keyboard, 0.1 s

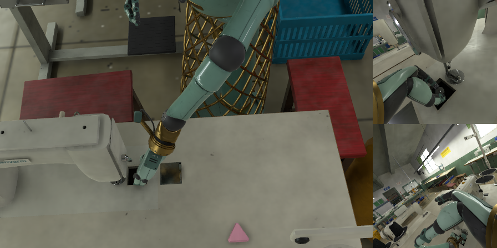R -87 586 606, 46 18 -87, -88 -1 -47, 81, tips 13 -10 103, 18 89 104, 3 89 105. L -181 984 421, -40 91 9, 23 0 97, 9, tips 13 -23 105, 13 -52 105, 6 -37 55. Camera 983, -5 86 50, 100 6 0

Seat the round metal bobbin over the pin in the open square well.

L> thumb 0 2 0 index 0 -2 0
